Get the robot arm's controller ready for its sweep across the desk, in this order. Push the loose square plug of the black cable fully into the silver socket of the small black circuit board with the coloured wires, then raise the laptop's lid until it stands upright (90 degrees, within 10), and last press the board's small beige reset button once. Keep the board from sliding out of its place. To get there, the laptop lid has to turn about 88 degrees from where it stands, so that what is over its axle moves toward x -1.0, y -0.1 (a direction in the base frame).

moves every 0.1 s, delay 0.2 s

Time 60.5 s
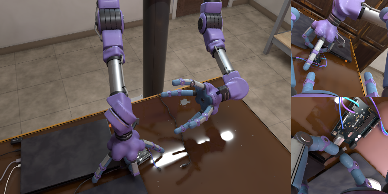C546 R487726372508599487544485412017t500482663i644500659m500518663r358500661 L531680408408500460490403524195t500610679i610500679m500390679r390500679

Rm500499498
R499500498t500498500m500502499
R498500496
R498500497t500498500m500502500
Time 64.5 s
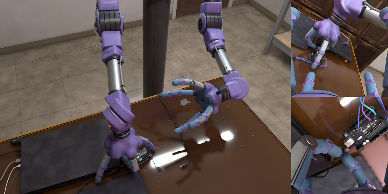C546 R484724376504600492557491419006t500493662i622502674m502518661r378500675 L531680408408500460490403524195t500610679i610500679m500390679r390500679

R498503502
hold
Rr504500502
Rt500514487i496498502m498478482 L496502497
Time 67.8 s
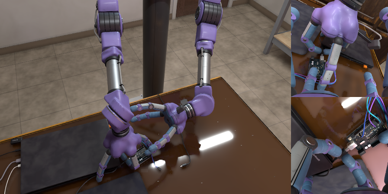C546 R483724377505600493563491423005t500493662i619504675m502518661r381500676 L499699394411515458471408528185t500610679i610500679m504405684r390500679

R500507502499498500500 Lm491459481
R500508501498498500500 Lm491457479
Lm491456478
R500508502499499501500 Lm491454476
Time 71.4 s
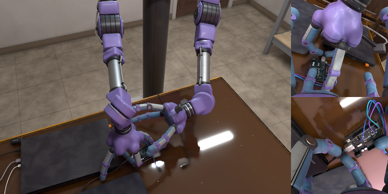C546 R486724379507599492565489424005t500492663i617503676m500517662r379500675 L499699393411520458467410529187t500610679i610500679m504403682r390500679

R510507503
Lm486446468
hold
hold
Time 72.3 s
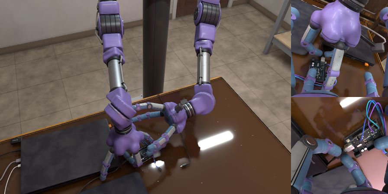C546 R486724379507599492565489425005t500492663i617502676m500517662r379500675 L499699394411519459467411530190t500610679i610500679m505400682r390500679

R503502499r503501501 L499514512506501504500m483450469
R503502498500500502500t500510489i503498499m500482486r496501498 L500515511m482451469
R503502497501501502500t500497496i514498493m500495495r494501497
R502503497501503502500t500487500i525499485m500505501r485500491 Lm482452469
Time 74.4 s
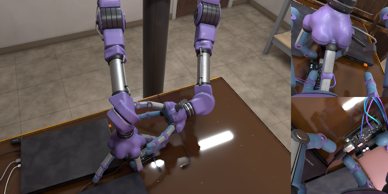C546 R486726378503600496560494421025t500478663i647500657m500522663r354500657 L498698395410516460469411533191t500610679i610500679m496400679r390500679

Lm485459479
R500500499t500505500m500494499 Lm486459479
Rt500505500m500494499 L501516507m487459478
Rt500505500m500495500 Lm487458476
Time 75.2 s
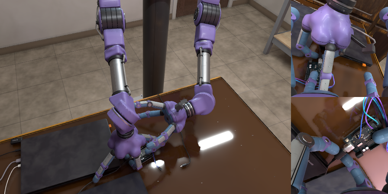C546 R486726378503600496561494421009t500486664i647500657m500515664r354500657 L498698395410516460470410532192t500610679i610500679m496398682r390500679

Rt500507494i491500507m500488491r508500506 Lm491453471
Rt500506495i492500507r508500506 Lm492452470
Rt500506496i492500506r508500506 Lm493450469
Ri492500506r508500505 Lm493449468
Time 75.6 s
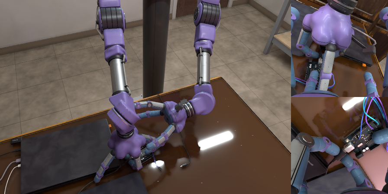C546 R486726378503600496561494421008t500487662i638500664m500514662r361500663 L498698395410517460469410531191t500610679i610500679m496399682r390500679

Ri492500505r508500505 Lm494449469
Ri492500505r508500505
Rt500507495i492500505r508500505 Lm494450469
R500501499i492500505r508500505 Lm495450468
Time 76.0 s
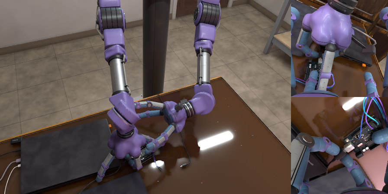C546 R486726378503600496561494421008t500487662i633500668m500514662r367500667 L498698395410517460470410530192t500610679i610500679m497398681r390500679

Lm495450468
Ri492500505m500488492r508500505 Lm495449468
Rt500511492i493500504m500483487 L501515509m495449469
R501501500t500516487m500475479 L502517508504501502500
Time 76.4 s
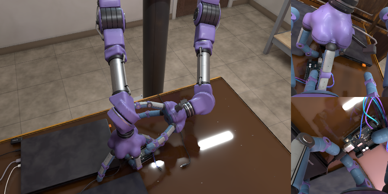C546 R486726378503600496561494421008t500487662i631500669m500514662r369500668 L498698395410517460470409530191t500610679i610500679m498399682r390500679

Rt500517486i493500504m500475478r508500505 L502518508504500501500m495449468
R502502500i492499505m501474477r508500505 L502518508
R503502501 L501518510m497446467
R505502501r508500505
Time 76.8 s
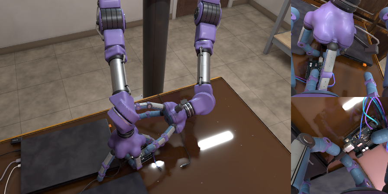C546 R486726379503600495561494421006t500488662i630500670m499513662r370500669 L498699394410519460468410528188t500610679i610500679m499403684r390500679

R506502502
R507503503 L502515510503501502500
R508503503r509500505
R509503503 L501515510
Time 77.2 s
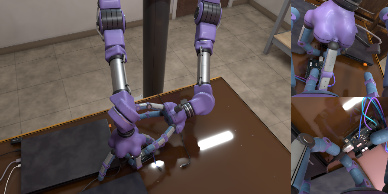C546 R487725379503600495560494420006t500488662i628500671m498513662r372500671 L498699394410519460468410528185t500610679i610500679m499405683r390500679

R509504504 Lm495443467
R510504504
hold
hold
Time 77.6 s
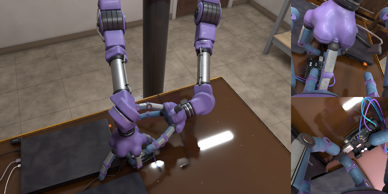C546 R487725379503600495560494420006t500487663i626501672m497513662r373500671 L498699394410520460468410528185t500610679i610500679m500405683r390500679

R509504503500499500500 L501515510
hold
hold
Rt500517485i496499502m504475478r509500505
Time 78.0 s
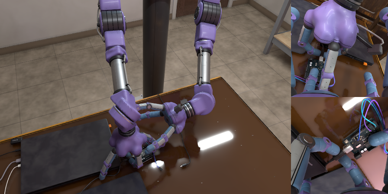C546 R487725380503600496561494421006t500487663i625501673m496512662r373500672 L498700394411520460467410528185t500610679i610500679m500405683r390500679

Lm494442467
hold
R507505501
R505505500i495499503r508500504
R504504499
R503503499i496499502m503475479r506501503
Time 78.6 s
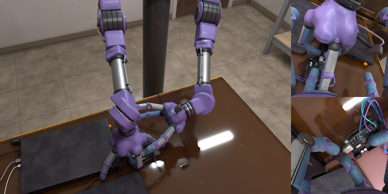C546 R487725379503600495561494421006t500487663i625501673m497512662r374499672 L498700394411520460467410528185t500610679i610500679m500405683r390500679

R502502500t500511490i501500499m503483485r500501500
R501500500t500500496i510500493m503498495r491501494 L502514510
R500497498499497499500t500492499m503508500r487501491
R499492496499496499500t500491500i519499486m503510501r483500488 L502515510503500503500
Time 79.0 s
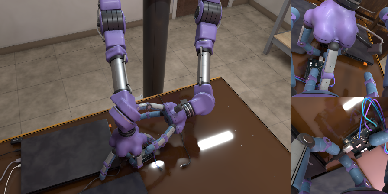C546 R487725379503600495561494421006t500487663i626501672m497513662r374499672 L498700394410520460467410529185t500610679i610500679m501405683r390500679

R494486493499496499500t500491502m502510502
R490483491500497500500t500497501i509500493m500505501r492500493 Lm492445468
R486481489m500501500r496500497 Lm491445468
R484480488
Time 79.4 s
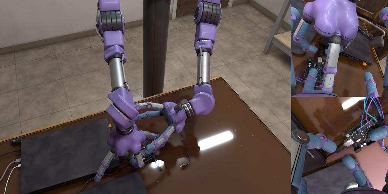C546 R485719377505600494565493424027t500477663i646500658m500523663r357500660 L498699395410519460468410529187t500610679i610500679m502403683r390500679

R483480488
R485482489 Lm491446468
R491489493 Lm490446468
hold
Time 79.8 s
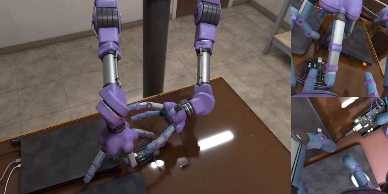C546 R478711373504600494565493425026t500477663i646500658m500523663r354500658 L498699395410518460469410530189t500610679i610500679m502402683r390500679

R500501499
Lm490446468
hold
Lm489446468
hold
R500502498
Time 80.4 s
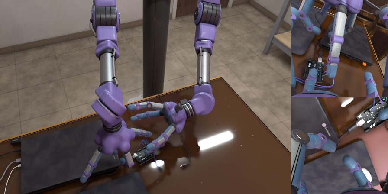C546 R478710372504600495565493424026t500477663i646500658m500523663r354500658 L498699395410518460469410530189t500610679i610500679m501402683r390500679

Lm490446466
Lm490447467
R500502500 Lm491448467
Lm491449468
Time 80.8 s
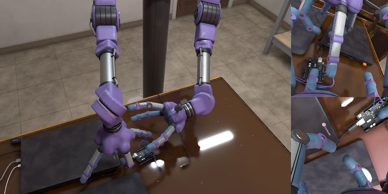C546 R478710372504600495565493424026t500477663i646500658m500523663r354500658 L498699395410518460469410530188t500610679i610500679m499402685r390500679

Rt500497503m500503503 Lm491450469
Rt500478514m500522514 L501515507m491452470
Rt500448520m500549520 Lm491454471
Rt500434514m500569514 Lm490456472
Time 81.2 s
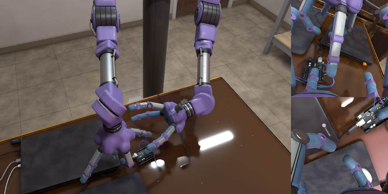C546 R478710372504600495565493424037t500471668i646500658m500528668r354500658 L498699395410517460469410530187t500610679i610500679m500403686r390500679

Rt500439502m500561503 Lm490458474
Rt500462495m500542495
Rm500520496 Lm490455478
Lm490452477
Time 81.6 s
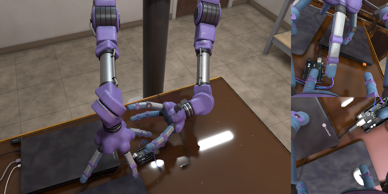C546 R478710372504600495565493424176t500401682i646500658m500596682r354500658 L498699395410518460469410530185t500610679i610500679m500405681r390500679

Lm490449475
Lm490448473
Lm490447472
Rt500514501m500490500 Lm490447470
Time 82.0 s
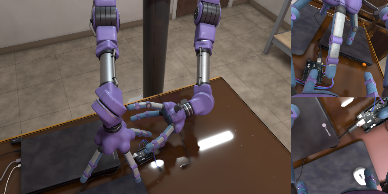C546 R478710372504600495565493424195t500390679i646500658m500609679r354500658 L497699395410518461469410530187t500610679i610500679m500403681r390500679

Rm500488500 Lm490447469
Rt500511500m500490499
Rt500505499m500490499
Rt500504499m500489499
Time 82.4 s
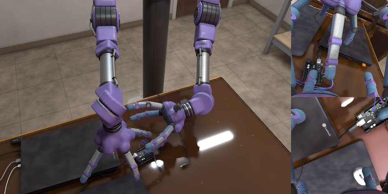C546 R478710372504600495565493424176t500403680i646500658m500599679r354500658 L497698395410517461469410530192t500610679i610500679m500398681r390500679

Rt500505500m500488500
Rt500506500m500487500
Rt500508500m500487500
Rt500508500m500488500
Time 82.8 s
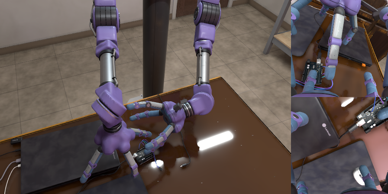C546 R478710372504600495565493424154t500410679i646500658m500584679r354500658 L497698395410517461469410531192t500610679i610500679m500398681r390500679

Rt500508500m500487500
Rt500508500m500488500
Rt500508500m500488500
Rt500508500m500488500
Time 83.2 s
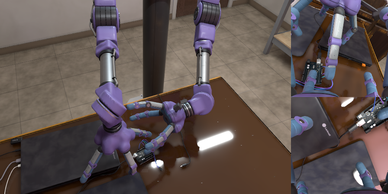C546 R478710372504600495565493424132t500419679i646500658m500570679r354500658 L497698395410517461469410531193t500610679i610500679m500398681r390500679

Rt500508500m500488500
Rt500511500m500488500
Rt500512500m500488500
Rt500512500m500488500
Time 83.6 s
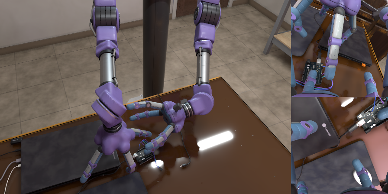C546 R478710372504600495565493424107t500430679i646500658m500556679r354500658 L497698395410517461469410531193t500610679i610500679m500398681r390500679

Rt500512500m500488500
Rt500512500m500488500
Rt500512500m500488500
Rt500512500m500488500
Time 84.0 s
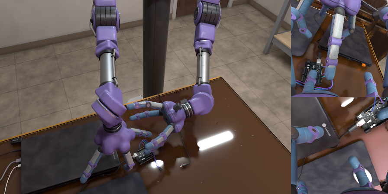C546 R478710372504600495565493424073t500447679i646500658m500540679r354500658 L497698395410517461469410531193t500610679i610500679m500398681r390500679

Rt500512500m500488500
Rt500512500m500488500
Rt500512500m500494500
Rt500512500m500495500
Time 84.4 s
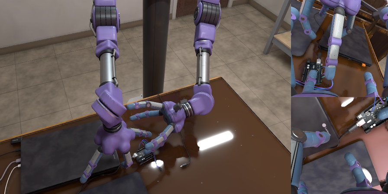C546 R478710372504600495565493424047t500461679i646500658m500528679r354500658 L497698395410517461469410531193t500610679i610500679m500398681r390500679

Rt500512500
Rt500505497i499500501m500490495r501500500
Rt500503500i500499500m500499500r500500499
R502502500t500502500i500500499m500501500r498500498
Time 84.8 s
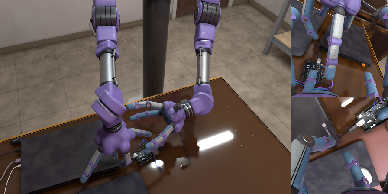C546 R478710372504600495565493424026t500476679i646500658m500521679r354500658 L497698395410517461469410531193t500610679i610500679m500398681r390500679

R504505503r497500497
R507510506500499500500i502500498r497500497
R509515508i505500496r495500496
R512516508i505500496r495500496
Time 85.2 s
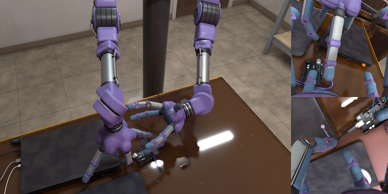C546 R479711373504600494565493425023t500478678i642500661m500520678r358500661 L497698395410517461470410531193t500610679i610500679m500398681r390500679

R513517507i502500498
R513516507
R512515507i501500499
R509511505
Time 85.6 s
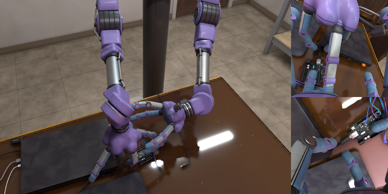C546 R484717377504600494566493425023t500479678i645500659m500521678r355500658 L497698395410517461470410531193t500610679i610500679m500398681r390500679

R505507502
R503504501
R502503500
hold
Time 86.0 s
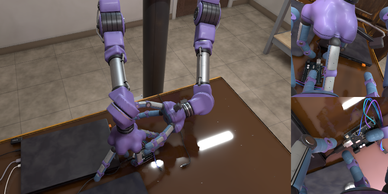C546 R487721379504600494566493425023t500479678i645500659m500521678r354500657 L497698395410517461470410531193t500610679i610500679m500397681r390500679

hold
hold
R500501499500501500500t500504500i501500499m500496500 L507519505
R499501499500502500500 L507519504506498501500
Rt500504500m500496500
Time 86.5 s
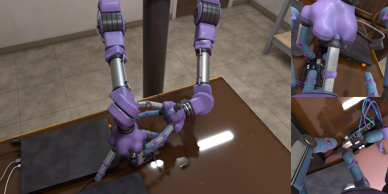C546 R487721379504600494566493425023t500479678i645500659m500521678r354500657 L497698395410517461470410531193t500610679i610500679m500397681r390500679

Rt500504500m500495500
Rt500504500m500495500
Rt500504500m500495500
Rt500501500m500499500
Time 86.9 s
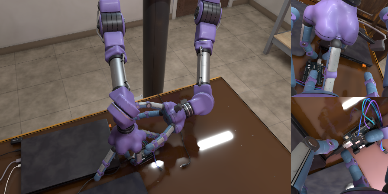C546 R487721379504600494564493424013t500483679i644500659m500516679r354500657 L497698394410517460470409530192t500610679i610500679m499399682r390500679

Rt500510494i500500499m500485491r502500502
Rt500520487i497500503m500471479r506500505 Lm492449469
Rt500526481i493500505m500462470r507500506
Ri493500506m500463471r508500506 Lm493449468
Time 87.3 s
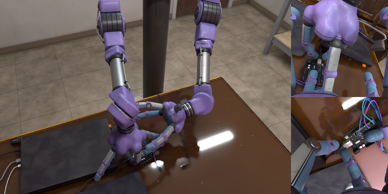C546 R487721379504600494564493424008t500486678i642500661m500513679r355500658 L497698394410517460470409530192t500610679i610500679m499399682r390500679

R500501499i492500506r508500506
R501502499t500524483i492500505r508500506 Lm493448467
R502502500i492500505r508500505 Lm493448467
Ri494500504m500463471r508500505 Lm492449468
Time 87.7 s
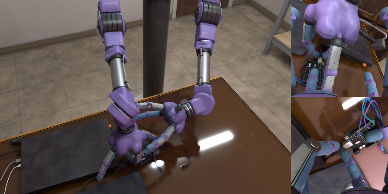C546 R487722379504600494564493424006t500487677i634500668m500513678r364500666 L498699395410517460470409529188t500610679i610500679m499402685r390500679

R503502501i492500504r508500505 Lm492451469
R504502501i494500503r508500505 Lm492452471
R505502502m501463471r508500504 Lm492454472
R506502502i495500502 Lm492456473
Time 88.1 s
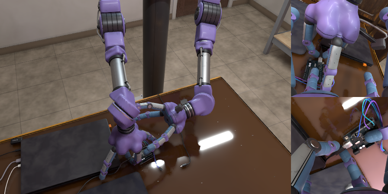C546 R487722379504600494564493424006t500487677i623500674m499513678r374500672 L498699395410517459470409529186t500610679i610500679m499404686r390500679

R507502502 Lm492457474
R506502502i495500502r504500502 Lm492459477
R507502502501500499500 Lm492456478
Lm492453477
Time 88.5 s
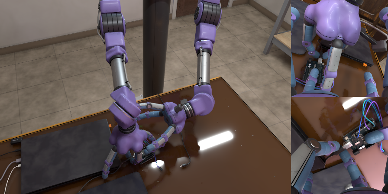C546 R488722380504600494564493424006t500487677i618500676m499513678r381500676 L498699394410518460469410529185t500610679i610500679m500406682r390500679

Lm492451476
R505502501 Lm492449475
Lm492447473
Lm491447472
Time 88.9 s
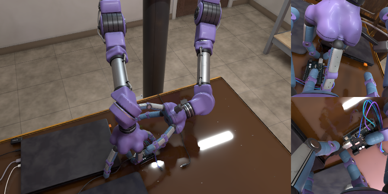C546 R488722380504600494564493424006t500487677i616500677m499512678r384500677 L498699394411519459468410529185t500610679i610500679m500405681r390500679

Lm491445470
Rm503463471 Lm490446469
R504503501
hold
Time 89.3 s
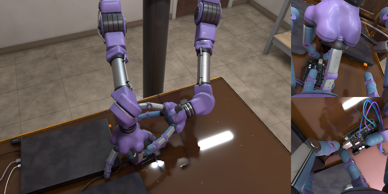C546 R489722380504600494564493424006t500487677i616500677m499512678r384500677 L498699394410518459468410529188t500610679i610500679m501402682r390500679

R504504501
hold
Lm490445469
R504504502 Lm489445469
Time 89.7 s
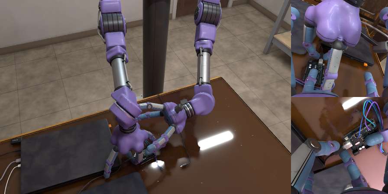C546 R489722380504600494564493424006t500487677i616500677m499512678r384500677 L498699394411519459468410529187t500610679i610500679m501403682r390500679

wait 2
Lm490445467
hold
Rt499520488i499500501m504468477r501500500 L500514509503501503500
R503503501t499515491m505474483 L500509509502500505500
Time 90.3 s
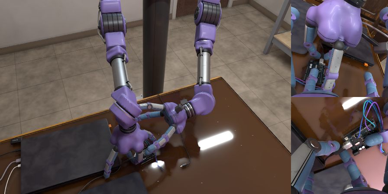C546 R489722380504600494564493424006t500487677i616500677m499513678r384500677 L499699394411519459468410529186t500610679i610500679m500404684r390500679

R502503500t499513493m505478486 L501502507501500507500
R501503500t499511494m505481488 L501497506500500509500
R501503500t499510494m504483489 L504494504500501509500m494452470
Rt499509495m504485491r499500500 L510492506500503507500m496459473
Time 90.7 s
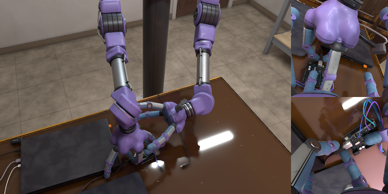C546 R489722380504600494564493424007t500487678i615500677m500513678r385500677 L498697394410515459471409531195t500610679i610500679m497395680r390500679

Rm499486492 L519493509501505504500m499466476
L529498514501508502500m502473480
Rm499487492 L531504516501508500500m503480485
Rt500508496m499487493 L530511514502506499500m499486489
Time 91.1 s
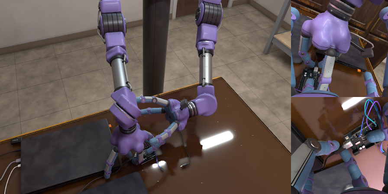C546 R489722380505600495564493424007t500486678i615500678m501513678r384500677 L501691396408505462481408534195t500610679i610500679m490372670r390500679

L520516513m499493495
Rm500488493 L512520508503500499500m499496497
L504521506503498499500m498495497
L499519503504497499500m495493496
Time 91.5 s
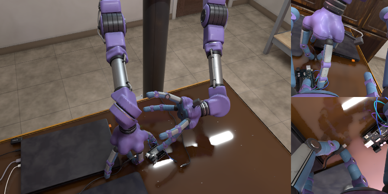C546 R489722380505600495564493424007t500486678i616500677m500513679r384500677 L511692402405504470485408537195t500610679i610500679m498372670r390500679

L495515501504496500500m493490495
L491512500504497501500m491487494
L491510500504498501500
L492508499504498502500m490483492
